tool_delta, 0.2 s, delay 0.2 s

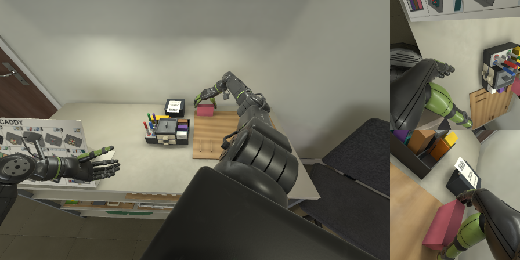R 66 542 703, -4 99 16, -100 -5 4, 96, tips 15 -17 121, 21 109 122, 4 110 124, -12 110 119, -28 104 103. L -300 437 273, 83 20 52, 28 -96 -8, 96, tips 15 12 123, 21 -106 124, 4 -106 125, -13 -107 122, -28 -104 102. Base. Head -58 47. Camera 620, 0 73 68, 100 0 0

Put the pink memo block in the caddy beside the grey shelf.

R500500500500500500492t500513504i500494502m500489502r500489502l500497502 L500500500t500500500i500500500m500500500 B500500500
